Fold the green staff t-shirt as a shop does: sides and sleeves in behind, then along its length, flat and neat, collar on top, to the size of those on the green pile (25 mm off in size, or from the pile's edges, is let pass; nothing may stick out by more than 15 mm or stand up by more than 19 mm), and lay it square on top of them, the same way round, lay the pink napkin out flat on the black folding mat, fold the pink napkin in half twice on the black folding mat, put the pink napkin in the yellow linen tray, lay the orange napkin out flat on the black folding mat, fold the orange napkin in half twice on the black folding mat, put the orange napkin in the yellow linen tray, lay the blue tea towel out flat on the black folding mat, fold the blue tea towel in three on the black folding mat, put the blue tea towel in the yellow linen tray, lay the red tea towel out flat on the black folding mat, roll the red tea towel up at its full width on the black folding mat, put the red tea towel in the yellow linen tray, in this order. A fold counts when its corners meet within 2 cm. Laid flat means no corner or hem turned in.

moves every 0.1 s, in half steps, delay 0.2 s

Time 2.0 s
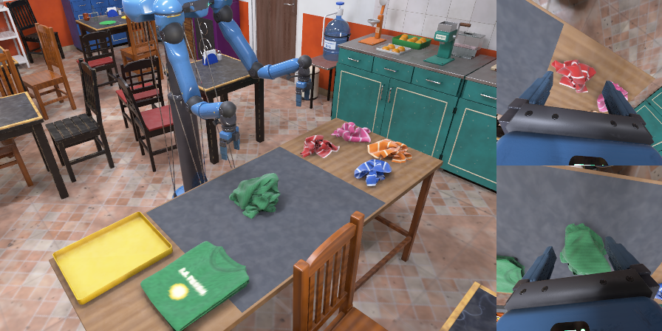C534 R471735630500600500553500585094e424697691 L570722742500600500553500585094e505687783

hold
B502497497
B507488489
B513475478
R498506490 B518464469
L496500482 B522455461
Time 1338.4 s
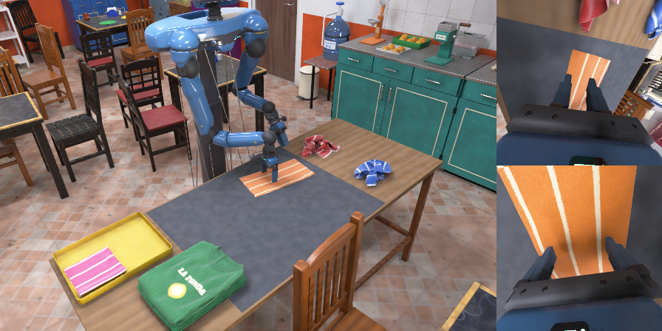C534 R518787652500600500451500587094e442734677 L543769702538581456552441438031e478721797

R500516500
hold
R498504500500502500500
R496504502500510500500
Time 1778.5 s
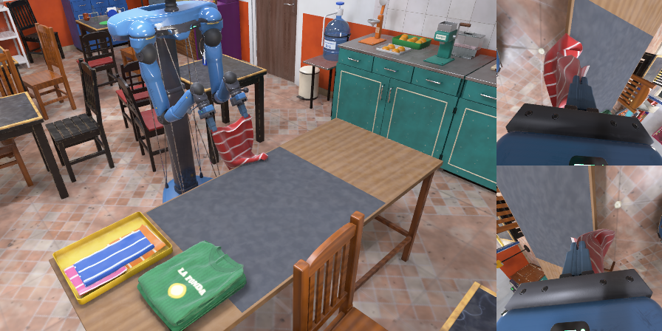C534 R447734686535585460443553563003e372735737 L488733723535585461557447437003e445735803

hold
hold
hold
hold
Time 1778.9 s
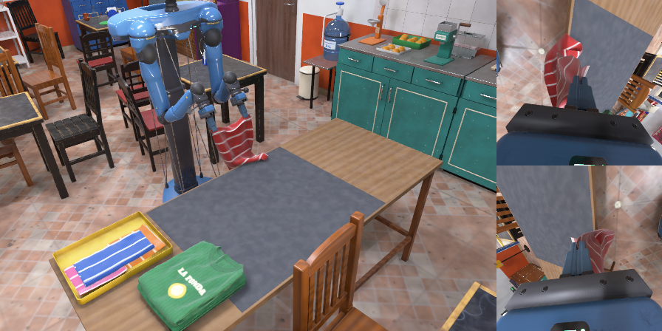C534 R447734686535585460443553563003e372735737 L489733723535585461557447437003e446735803

hold
R488494500 L492496502
R472490500498502498500 L480492504498502498500
R458486499496502496500 L470488506496502496500
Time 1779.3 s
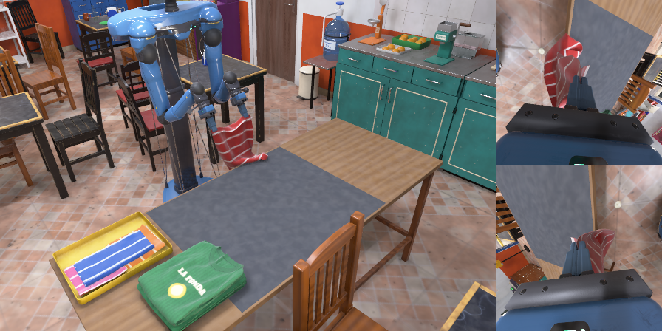C534 R447733686535585460443553563003e372735737 L488733723535585461557447437003e445735803

R450484499 L466486507
R454486499498502498500 L470486506498502498500
R466492499498502498500 L478490504498502498500
R484496498 L488494502
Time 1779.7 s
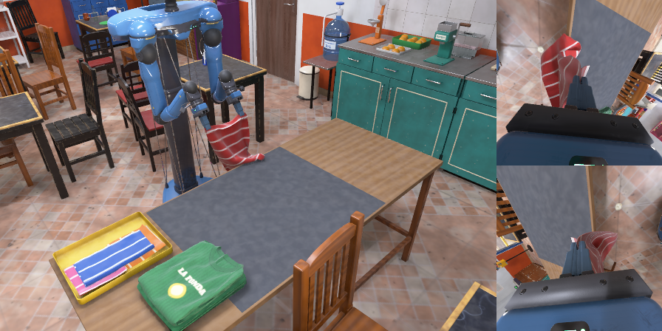C534 R438730686536583459445555563003e367736739 L482731724536583459555445437003e444735805

L498498500
hold
R500500500
hold
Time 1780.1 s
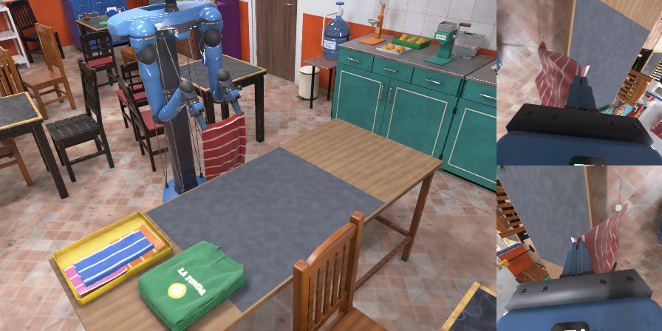C534 R435730685537583458446556563003e364736741 L480730724537583458554444437003e443736806

L498498500500500498500
hold
L500500500
hold
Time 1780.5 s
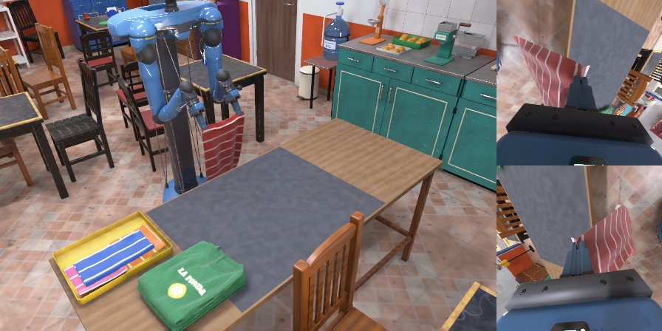C534 R435730685537583458446556563003e364736741 L480730724537583458554444437003e443736806

R500506500e500508500 L500506500e500508500
R500520500e500520500 L500520500e500520500
R500534500e498534500 L500534500e500534502
R500544500e494540504 L500544500e498540506
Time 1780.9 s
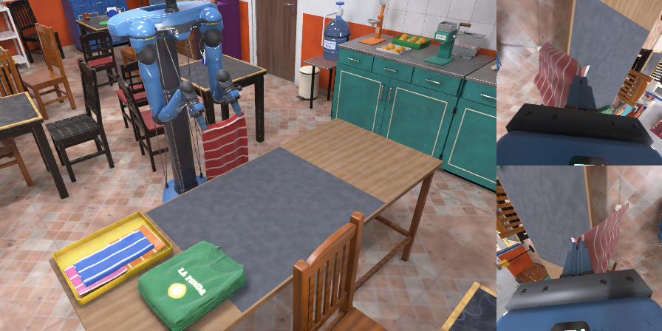C534 R435731685537583458446556563003e364736741 L480731724537583458554444437003e443736806

R500550500e490540506 L500550500e498542510
R500544502e494540504 L500544500e498540506
R498538502e498540500 L500538502e500540500
R500536500e502540498 L500536502e500540498
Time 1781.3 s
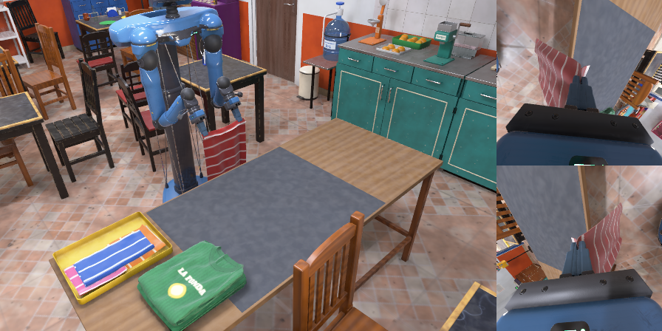C534 R435741685537583458446556563003e363744742 L480741724537583458554444437003e443744807

R500538500e500540500 L500538500e500540500
R500540500e500540500 L500540500e500540500
R500540500e500540500 L500540500e500540500
R500538500e500540500 L500538500e500540500
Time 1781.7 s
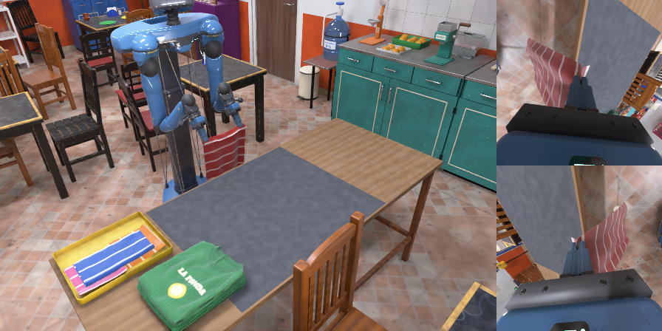C534 R435750685537583458446556563003e362753742 L480750724537583458554444437003e443753807

R500532500e504540498 L500532500e502538496
R500520500e510534494 L500520500e502534488
hold
hold
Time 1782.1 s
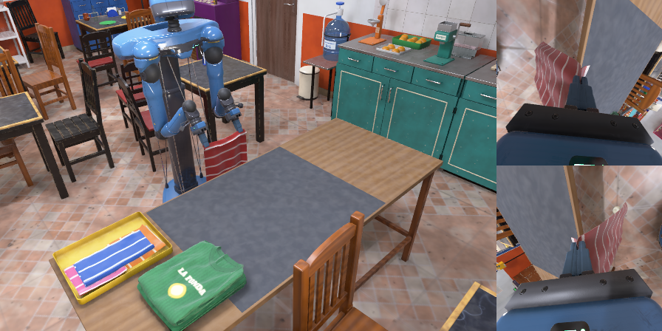C534 R435758685537583458446556563003e363762741 L480758724537583458554444437003e443762807

hold
hold
hold
hold
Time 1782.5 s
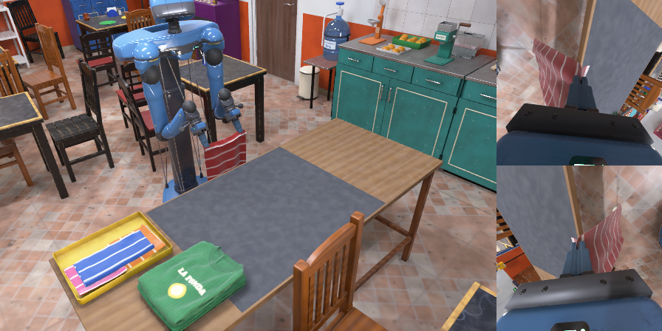C534 R435758685537583458446556563003e364764741 L480758724537583458554444437003e443764806

hold
hold
hold
hold
